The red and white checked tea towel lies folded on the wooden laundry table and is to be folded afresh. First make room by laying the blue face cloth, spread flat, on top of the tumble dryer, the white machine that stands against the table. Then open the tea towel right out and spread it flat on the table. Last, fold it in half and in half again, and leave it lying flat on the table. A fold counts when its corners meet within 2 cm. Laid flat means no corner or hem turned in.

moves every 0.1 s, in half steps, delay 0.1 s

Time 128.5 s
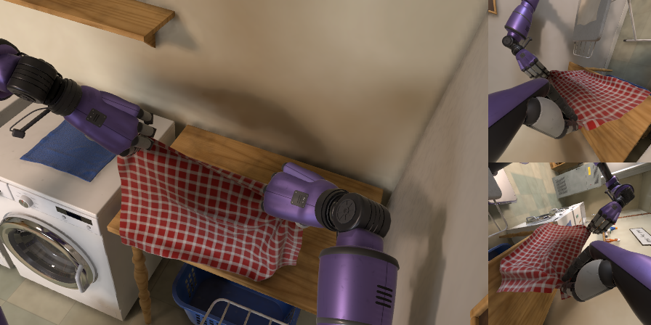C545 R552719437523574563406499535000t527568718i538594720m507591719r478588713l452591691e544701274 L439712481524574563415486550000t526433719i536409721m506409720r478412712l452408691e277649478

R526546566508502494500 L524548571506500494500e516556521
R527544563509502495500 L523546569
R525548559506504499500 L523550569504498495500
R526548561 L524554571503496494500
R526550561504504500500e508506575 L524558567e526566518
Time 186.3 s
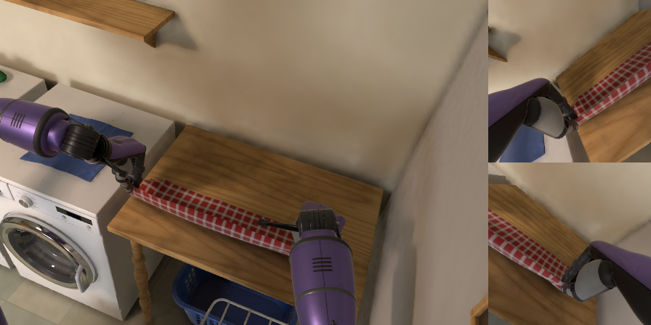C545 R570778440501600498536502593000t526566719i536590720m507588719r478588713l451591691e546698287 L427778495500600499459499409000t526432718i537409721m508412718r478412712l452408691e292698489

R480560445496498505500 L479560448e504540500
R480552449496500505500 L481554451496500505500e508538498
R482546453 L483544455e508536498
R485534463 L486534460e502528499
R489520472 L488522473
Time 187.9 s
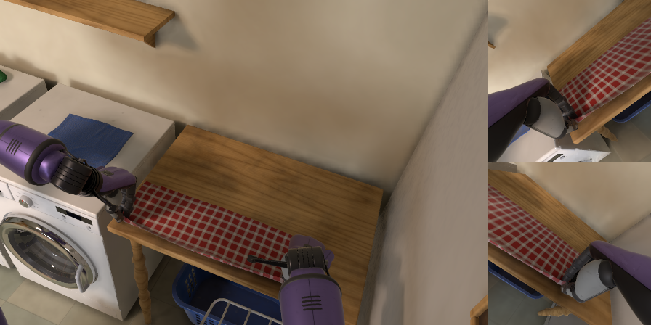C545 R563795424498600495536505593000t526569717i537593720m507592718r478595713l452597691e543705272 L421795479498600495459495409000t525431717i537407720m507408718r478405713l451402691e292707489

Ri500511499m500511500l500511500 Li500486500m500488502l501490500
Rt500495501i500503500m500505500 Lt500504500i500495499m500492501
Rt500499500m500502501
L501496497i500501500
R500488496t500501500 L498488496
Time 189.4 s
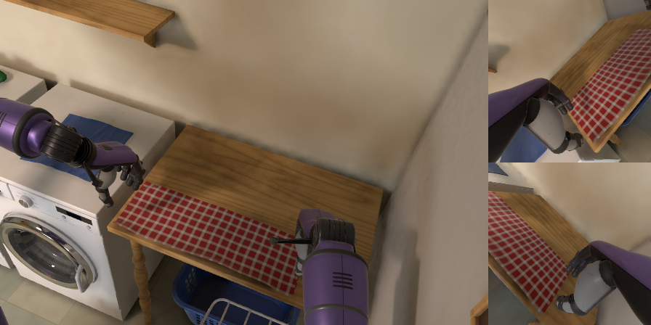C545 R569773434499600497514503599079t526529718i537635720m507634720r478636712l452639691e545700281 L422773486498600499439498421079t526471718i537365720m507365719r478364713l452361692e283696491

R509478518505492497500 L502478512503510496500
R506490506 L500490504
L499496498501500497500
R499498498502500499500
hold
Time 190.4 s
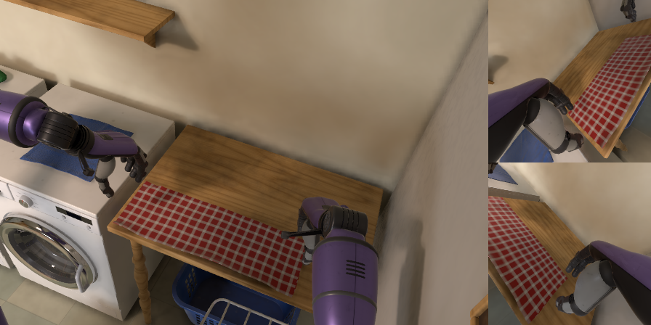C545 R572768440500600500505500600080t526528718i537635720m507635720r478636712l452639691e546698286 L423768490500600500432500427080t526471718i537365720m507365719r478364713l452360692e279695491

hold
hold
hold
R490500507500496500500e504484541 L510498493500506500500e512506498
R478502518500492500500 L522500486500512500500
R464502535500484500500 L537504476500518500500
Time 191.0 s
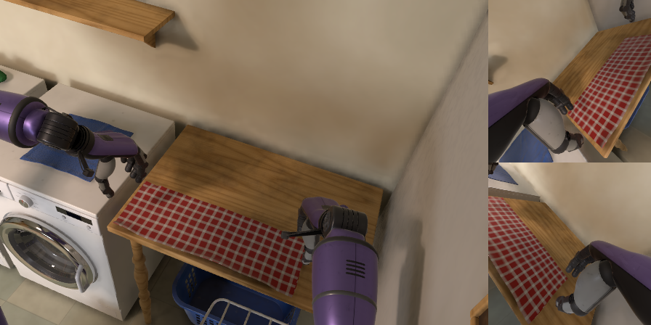C545 R571768440500600500504500600080t526528718i537635720m507635720r478636712l452639691e546697286 L424768489500600500431500428080t526471718i537365720m507365719r478364713l452360692e279695491

R453506548500476500500 L551506468500524500500
R447508558500474500500 L562506463502528499500e547520491
R443508560499474498500 L565506461501530497500e549524490
R440508561502472499500e500484602 L566506458502532495500e544530490
R440508561502472499500 L567506460501532493500e542532489
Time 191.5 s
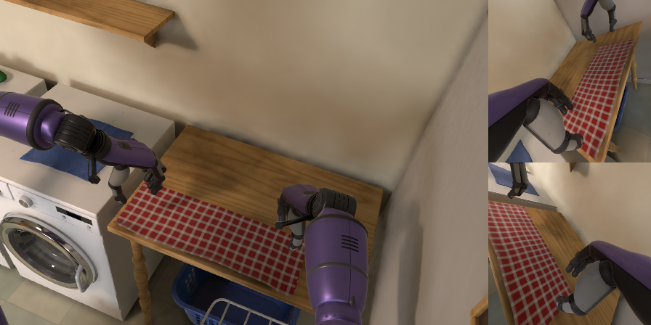C545 R559770454500600499481501598080t526528718i537635720m507635720r478636712l452639691e547694302 L438770481497600499415498447080t526471718i537365720m507365719r478364713l452360692e290696489

R442506561502472499500 L568504462501530493500
R441508556503472501500 L565508461501528493500
R443510551503472501500 L563510462501528493500
R444508543503472501500e485508596 L560508464501528493500
R444508535503472501500e483504588 L555506466501526493500
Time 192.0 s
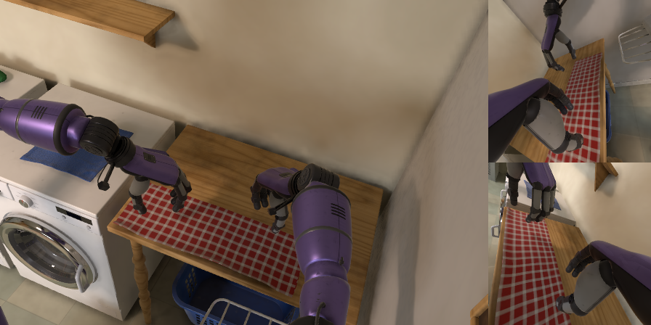C545 R543773471500600499453501588080t526528718i537635720m507635720r478636712l452639691e546693323 L457773471497600499403497476080t526471718i537365720m507365719r478364713l452360692e305701484

R445508529502472499500e482512586 L552508466501524493500
R445510525502470499500e478518586 L552510466502524495500
R446512526500470500500 L553510467502524495500
R446510526500470500500 L554508469502524495500
R444508527500470500500 L551510468502524495500e555530464
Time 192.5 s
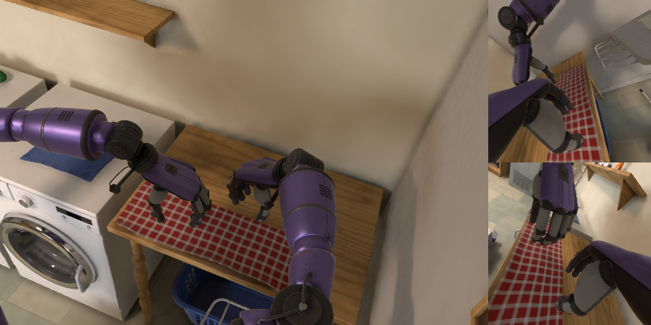C545 R527777480501600500429500570080t526528718i537635720m507635720r478636712l452639691e542694339 L472776462498600500400498503080t526471718i537365720m507365719r478364713l452360692e320707477

R444510527500470500500 L550510467502524495500e555510462
R446510526498470501500 L551508468502522495500e559508457
R449510523498472501500 L550508471502522495500e562522451
R452508521499476498500 L545506474502520495500
R463506515499482498500 L532504479502514495500
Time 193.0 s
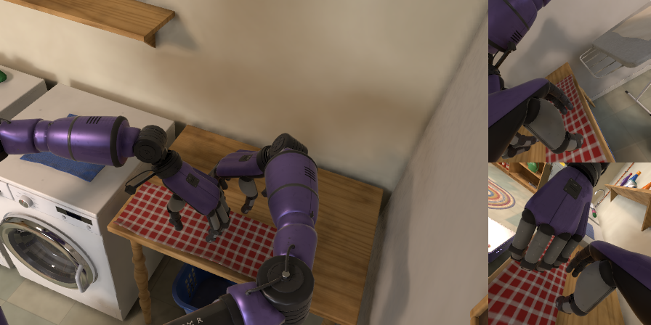C545 R513780488499600500411499545080t526528718i537635720m507635720r478636712l452639691e536697358 L487780454498600499404498529080t526471718i537365720m507365719r478364713l452360692e337709465

R476500510499488498500 L518502483502508495500
R488498504 L507500492
hold
hold
R501496497
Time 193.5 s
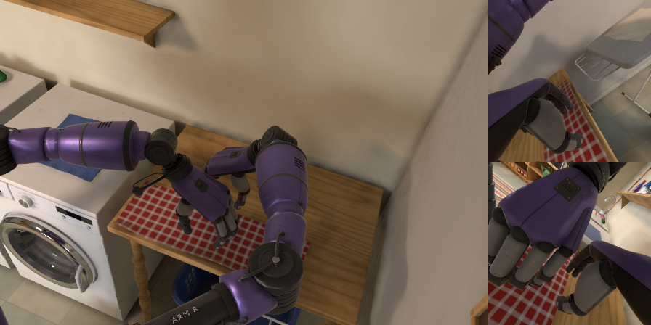C545 R507781491501600499407501536080t526528718i537635720m507635720r478636712l452639691e532698365 L492781451500600500407500536080t526471718i537365720m507365719r478364713l452360692e343711460

hold
hold
hold
L496496497
hold
hold
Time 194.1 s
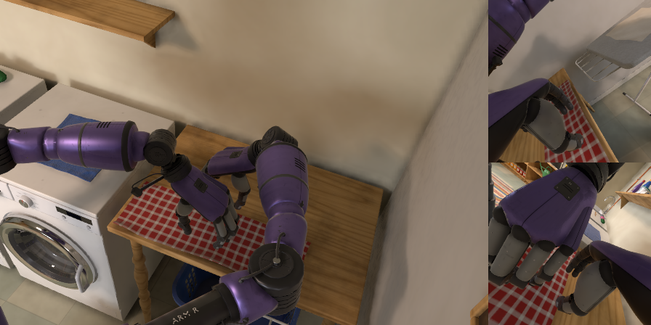C545 R507781491500600500407500536080t526528718i537635720m507635720r478636712l452639691e532698364 L492780451500600500407501536080t526471718i537365720m507365719r478364713l452360692e342711461

L497498499
hold
R499504498 L497504499
R499516498e481516533 L498514496
R499532498e481524533 L498530496
R501544497e481528533 L499544498
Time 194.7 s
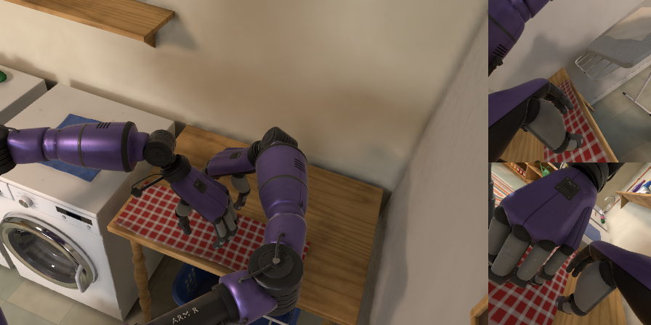C545 R507783491500600500407500536080t526528718i537635720m507635720r478636712l452639691e532698364 L492782451501600500407501536080t526471718i537365720m507365719r478364713l452360692e342712461

R500546496 L499548498
R498540496 L498542496
R499530498 L498528496
R499518498 L496516497
R498508496 L496508497
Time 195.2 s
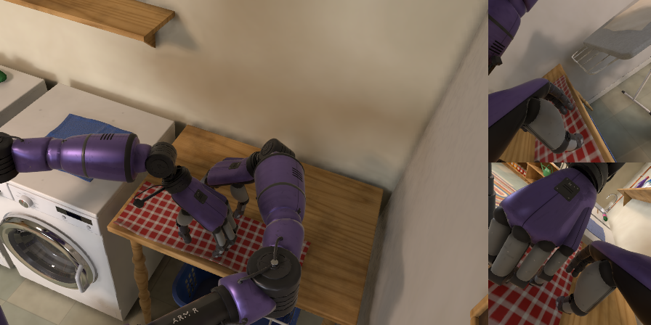C545 R507794491500600499407500536080t526528718i537635720m507635720r478636712l452639691e532704366 L492794451500600500407500536080t526471718i537365720m507365719r478364713l452360692e342719460

R498500496
hold
hold
R499504498 L499504498
R499510498 L499512498
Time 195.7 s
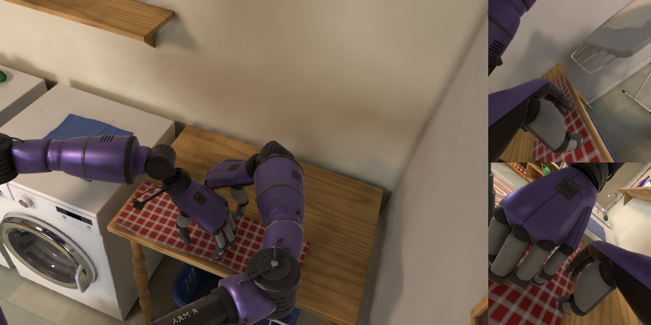C545 R507796491500600500407501536080t526528718i537635720m507635720r478636712l452639691e532704365 L492795451501600500407501536080t526471718i537365720m507365719r478364713l452360692e342719460

R498514496 L498516496
R498512496 L496512497
R500510496m500501500 L496508497
Ri500501500
Rt500501500
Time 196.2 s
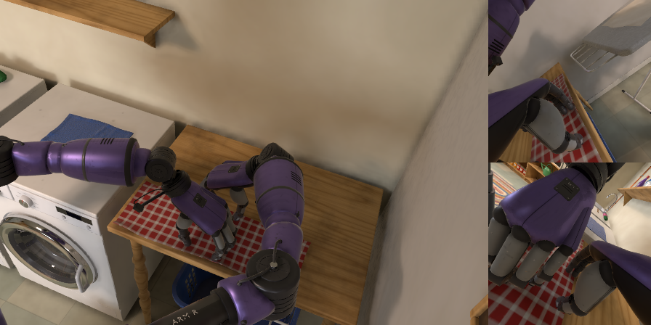C545 R507797491500600500407500536080t526528718i537634719m507634719r478636712l452639691e532706365 L492797451501600500407501536080t526471718i537365719m507365719r478364713l452360692e342721459

L497508499
Rt500506500i500496500m500496500r500496500l500497500 Lt501494500i500504500m500504500r500505500l500502500
Ri500495500m500495500r500495500l500496500 Lt501493500i500505500r500506500l500503500
Rl500496500 Li500505500m500505500r500506499
Rt500505500i500495500m500495500r500495500l500496500 L499508498500500500500i500505500m500504500r500506499l500503500
Rt500505500i500495500m500495500r500495500l500496500 Lt500495500i500505500m500504500r500505500l500503500
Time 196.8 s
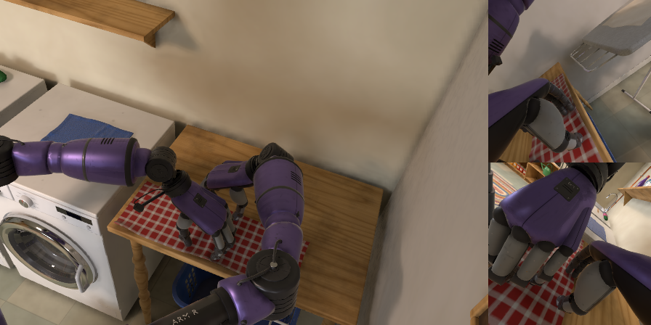C545 R507797491500600500407500536074t526531718i537632719m507630719r478632712l452635691e532706365 L492797451500600500407500536072t526468718i537369719m507369719r478370713l452363691e342721459

Rt500505500i500495500m500495500r500495500l500496500 Li500505500m500504500r500504500l500503500
Rt500506499i500495500m500495500r500496500l500496500 Lt500495500i500505500m500504500r500505500l500503500
Rt500506499i500495500m500495500r500496500l500496500 Lt500495500i500505500m500504500r500505500l500503500
Rt500506500i500495500m500495500r500496500l500496500 Lt500494500i500505500m500504500r500505500l500504500
Ri500495500m500495500r500496500l500495500 Lt500494500i500505500m500504501r500505500
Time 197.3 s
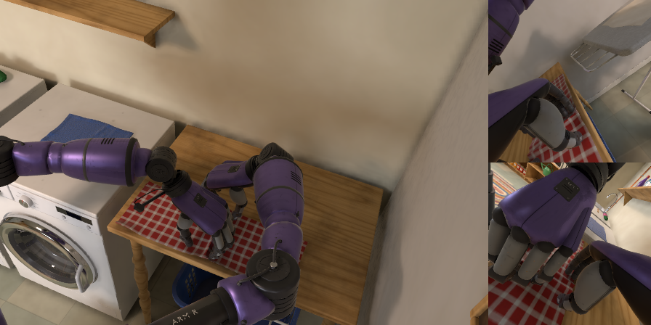C545 R507797491500600500407500536061t526537717i537626719m507623719r478624712l452629691e532706365 L492797451500600500407500536063t526464718i537375719m507376719r478378713l452368691e343721459

Rt500504500i500495500m500495500r500496500l500495500 Lt501494500i500505500m500504501r500505500l500504500
Rt500506500i500495500m500495500r500496500l500495500 Lt501493499i500506500m500505500r500505500l500504500
Ri500495500m500495500r500496500l500495500 Lt501493500i500506500m500506500r500505500l500504500
Rt500506500i500495500m500495500r500496500l500495500 Lt500494500i500506500m500506500r500505500l500504500
Rt500506500i500495500m500495500r500496500l500495500 Lt500495500i500506500m500505500r500505500l500505500
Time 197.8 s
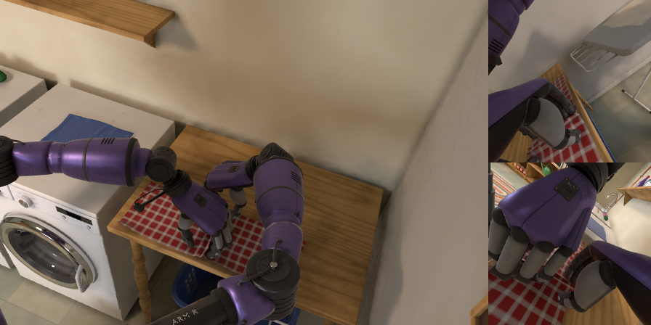C545 R507797491500600500407500536049t526542718i536619719m507615719r478618712l452621691e532706365 L492797451500600500407500536048t526457718i537382720m507383719r478386713l452374691e342721459

Rt500506500i500495500m500495500r500496500l500495500 Lt500493500i500506500m500506500r500505500l500505500
Rt500506500i500495500m500495500r500496500l500495500 Li500506500m500506500r500505500l500505500
Rt500507500i500495500m500495500r500496500l500495500 Lt500493500i500506500m500506500r500505500l500505500
Rt500507500i500495500m500495500r500496500l500494500 Lt500492499i500506499m500506499r500505500l500506500
Rt500507500i500495500m500495500r500496500l500494500 Lt500492499i500507499m500506499r500505500l500506500
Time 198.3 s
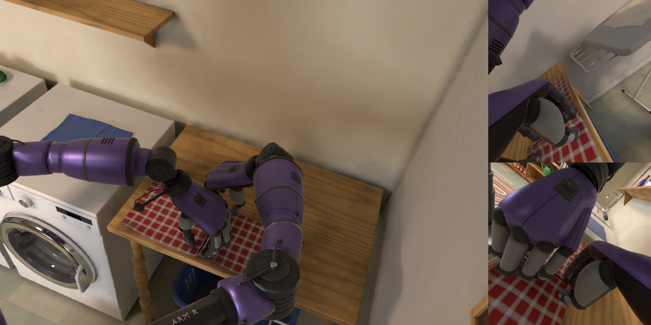C545 R507797491500600500407500536034t526550718i536612720m507608719r478611712l452613691e532705365 L492797451500600500407500536033t526451718i537391720m507392720r478394713l452382692e343721459

Rt500507499i500495500m500495500r500496500l500494500 Lt501493500i500506500m500505500r500505500l500506500
Rt500507499i500495500m500495500r500496500l500494500 Lt501499500m500504500r500505500l500506500
Rt500507500i500494500m500495500r500496500l500494500 Li500505500m500504500r500505500l500506500
Rt500505500i500495500m500494500r500496500l500494500 Li500506500m500505500r500505500l500506500
Rt500506500i500494500m500494500r500496500l500494500 Li500506500m500505500r500505500l500506500
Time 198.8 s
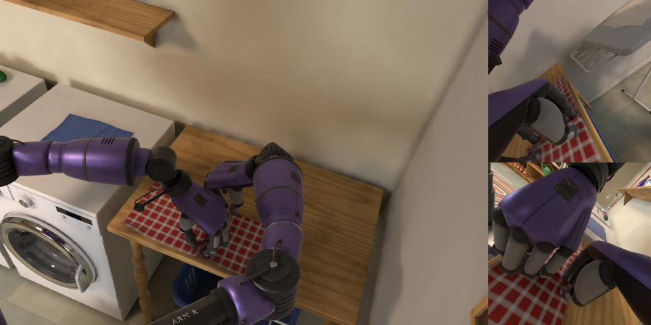C545 R507797491500600500407500536019t526558718i536605720m507601720r478605712l452604691e532706365 L492797451500600500407500536020t526445718i537398720m507400719r478402713l452391692e343721459

Rt500507500i500494500m500494500r500496500l500494500 Li500506500m500505500r500505500l500506500
Rt500507500i500494500m500494500r500496500l500494500 Li500506500m500505500r500505500l500506500
Rt500502499i500493499m500494499r500496500l500495500 Li500506500m500505500r500504500l500506500
Ri500492499m500498499r500496500 Li500507499m500505500r500503500l500506499
Rr500496500 Lt501492499i500504499m500501500l500507499
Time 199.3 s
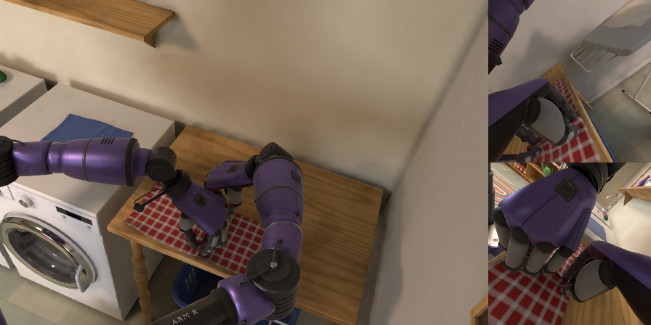C545 R507797491500600500407500536007t526562719i536597720m507593720r478598712l451593691e532705365 L492797451500600500407500536012t526446718i537408720m507408719r478410713l452402692e342721459

Rt500511498i500496499m500497499r500491500 Lt502482496i499508497m500503498
Rt501520495i500493497m500494498 Lt502474493i499512495m500505497
Rt502528491i499489495m501492497 Lt502474492i499513495m500507497
Rt502530490i499486494m501491496 Li499513495
hold
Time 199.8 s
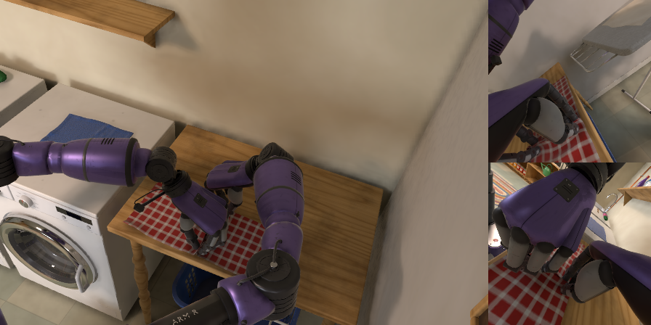C545 R507797491500600500407500536003t527565718i537594720m507593720r478588712l451592691e532705365 L492797451500600500407500536002t526440717i537412719m507411719r478412713l452409691e342721459

Lt502475492i499514495
Lm501507497
hold
Lt502474492
hold
Lm500508497
hold
hold
Lt502473492
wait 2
Lm501508496
hold
R501508497
R501500497 L496498497e510504490
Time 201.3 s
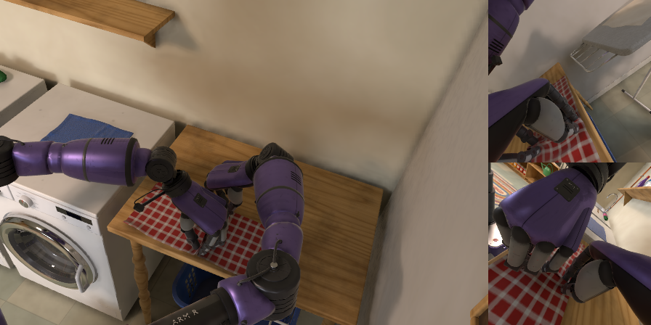C545 R507797491500600500407500536003t527565718i537595720m507593720r478588712l451592691e532705365 L492797451500600500407500536002t526439718i538412720m507411720r478412713l452409691e342721459

R501488497e481502533 L496484497e511496492
R501464497e483492532 L499462498t502473491e510488490
R499438498e482486530 L499438498
R498424496e483480527 L498424496
R498426496e481482533 L495424496
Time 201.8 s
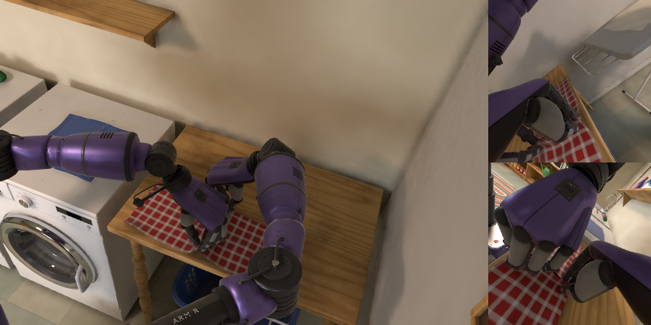C545 R507790491500600500407500536003t526565718i537594720m507593720r478588712l451592691e532702365 L492790452500600500407500536002t527439718i538411720m507411720r478412713l452409691e342716460

R499428498e479482534 L497426499e514456488
R500428500e477480537 L498428501e515452485
R499430498e478482539 L499428498e517464482
R496438497e478486539 L498436496e517478482
R497454499e477490537 L499454498
